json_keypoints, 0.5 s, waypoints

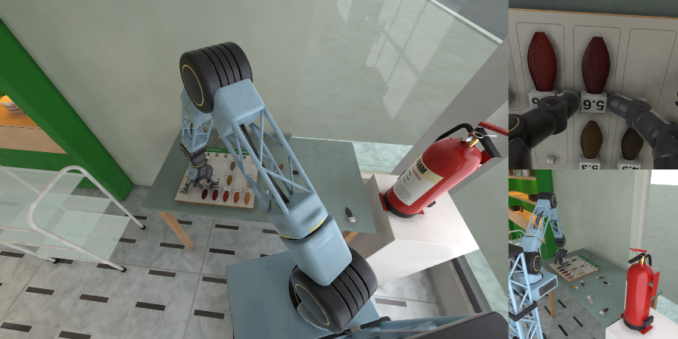R 648 294 40, 0 0 -100, 34 94 0, 28, tips 0 -26 175, 30 99 175, 0 24 178, -30 95 176. Camera 14 186 916, 61 -14 -78, -23 -97 0
{"arm": {"points": [647.7, 294.4, 159.6, 639.6, 271.8, 39.6, 655.5, 316.6, 39.5], "thumb": [0.0, -26.3, 175.0], "index": [30.3, 99.3, 174.9], "middle": [0.0, 24.5, 177.5], "ring": [-30.3, 94.7, 176.1]}}

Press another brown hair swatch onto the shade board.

{"arm": {"points": [650.7, 254.1, 194.0, 639.8, 227.6, 74.1, 661.7, 280.3, 74.0], "thumb": [0.0, -31.2, 175.0], "index": [30.3, 114.3, 165.9], "middle": [0.0, 29.3, 177.6], "ring": [-30.3, 114.7, 165.1]}}
